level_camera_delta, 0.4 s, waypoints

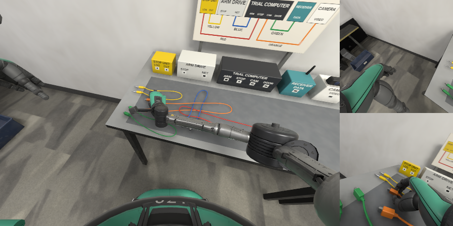R -99 517 443, -30 87 39, 5 -39 92, 18, tips 18 50 120, 21 82 126, 3 84 125, -10 40 67, -21 39 61. L -404 286 301, 33 95 4, 70 -21 -68, 96, tips 15 12 123, 21 -106 124, 4 -106 125, -13 -107 122, -28 -104 102. Base. Head 0 49. Camera 525, 0 81 59, 100 0 0

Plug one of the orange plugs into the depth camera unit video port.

R502488500500501500501t495500499i499500500m500500500r500500500l500500500 L500500500501500499500t500500500 B500500500 E500500
